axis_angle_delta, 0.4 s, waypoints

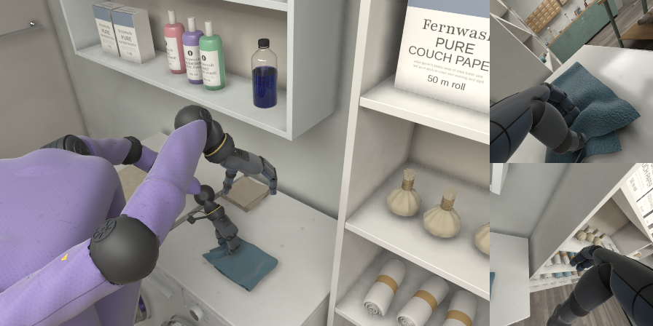R 490 73 510, 0 0 -100, 100 0 0, 83, tips 17 -11 104, 26 92 107, 7 92 107. L 412 367 22, 5 -7 -100, -71 69 -9, 23, tips 16 -14 106, 26 -53 107, 7 -53 107. Camera 478 -628 1062, 1 82 -57, 100 -4 -5

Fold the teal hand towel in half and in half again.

right position: 0.0 0.0 0.0
left position: 0.2 -0.4 -0.3; rotation: 0.37 0.89 -0.26 0.2; gripper: 0.4; thumb: 0.1 -0.2 0.0; index: 0.0 0.9 0.0; middle: 0.0 0.9 0.0
